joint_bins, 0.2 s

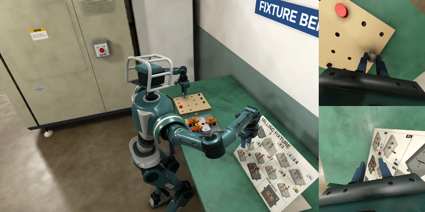R joints -31 114 36 103 111 -88 100, 413 -389 183, 0 0 -100, 96 28 0, 38. L joints 80 77 -79 106 88 -92 -145, 411 399 73, 0 0 -100, -10 99 0, 24. Torso joints 370. Base. Camera -232 -1078 1085, 22 79 -57, 93 -34 -11

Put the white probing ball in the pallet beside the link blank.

128 128 128 128 128 128 128 88 150 127 126 127 138 111 125 1 128 128 128 128
